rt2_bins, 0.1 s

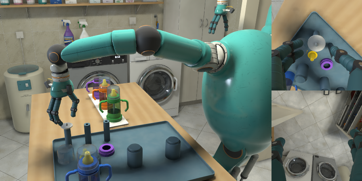R 336 -284 338, 0 0 -100, 0 100 0, 126, tips 0 -75 146, 12 74 147, -12 74 147. L 233 762 135, 0 0 -100, 31 -95 0, 54, tips 0 36 146, 12 -35 147, -12 -35 147. Base. Camera -595 1083 580, 73 -57 -37, -62 -79 0

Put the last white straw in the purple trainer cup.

0 128 128 128 128 128 128 0 128 128 128 128 128 128 128 128 128 128 128 122 128 128 128 145 128 128 128 128 128 128 128 128 128 128 128 128
